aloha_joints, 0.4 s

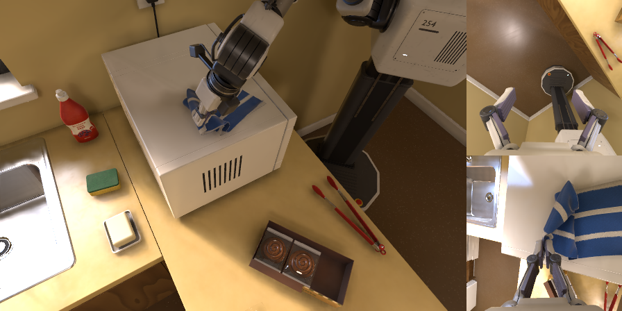R joints 134 26 55 -42 -73 117, 632 -586 341, -3 -39 -92, -81 54 -21, 3. L joints 155 0 86 0 -69 0, 564 247 400, 0 0 -100, 0 -100 0, 96. Torso joints 774. Camera 1034 -418 844, -54 -12 -84, -27 96 4
[2.709, 0.000, 1.505, -0.001, -1.201, 0.000, 1.00, 2.342, 0.449, 0.966, -0.731, -1.276, 2.050, 0.03, 0.774]

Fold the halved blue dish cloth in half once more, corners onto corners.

[2.707, 0.001, 1.502, 0.000, -1.203, 0.000, 1.00, 2.339, 0.449, 0.963, -0.730, -1.275, 2.048, 0.02, 0.774]
